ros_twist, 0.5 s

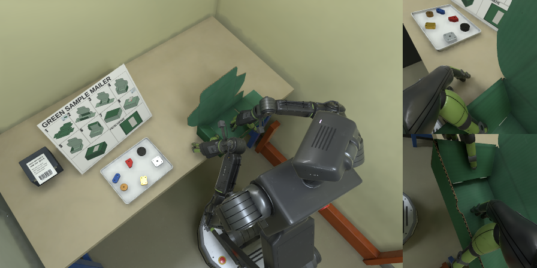R 385 -114 33, -17 -22 -96, 62 74 -27, 96, tips 16 -13 122, 21 106 124, 4 108 125, -13 107 121, -28 103 103. L 415 90 44, 57 -27 -78, -11 -96 26, 96, tips 17 9 122, 24 -105 124, 6 -106 125, -10 -40 67, -22 -39 60. Base. Camera -32 475 1280, 35 -28 -89, -48 -87 8

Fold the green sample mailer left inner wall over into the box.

right_twist: {linear: {x: 0.000, y: 0.000, z: 0.000}, angular: {x: 0.00, y: 0.00, z: 0.00}}
right_gripper: {position: 0.096}
right_thumb: {thumb_x: 0.000, thumb_y: 0.000, thumb_z: 0.000}
right_index: {index_x: 0.000, index_y: 0.000, index_z: 0.000}
right_middle: {middle_x: 0.000, middle_y: -0.002, middle_z: 0.001}
right_ring: {ring_x: 0.000, ring_y: 0.000, ring_z: 0.000}
right_little: {little_x: 0.000, little_y: 0.000, little_z: 0.000}
left_twist: {linear: {x: -0.001, y: 0.000, z: 0.000}, angular: {x: -0.01, y: 0.00, z: 0.01}}
left_gripper: {position: 0.096}
left_thumb: {thumb_x: 0.006, thumb_y: 0.008, thumb_z: 0.002}
left_index: {index_x: 0.000, index_y: 0.000, index_z: 0.000}
left_middle: {middle_x: 0.000, middle_y: 0.000, middle_z: 0.000}
left_ring: {ring_x: 0.000, ring_y: 0.000, ring_z: 0.000}
left_little: {little_x: 0.000, little_y: 0.000, little_z: 0.000}
cmd_vel: {linear: {x: 0.000, y: 0.000}, angular: {z: 0.000}}
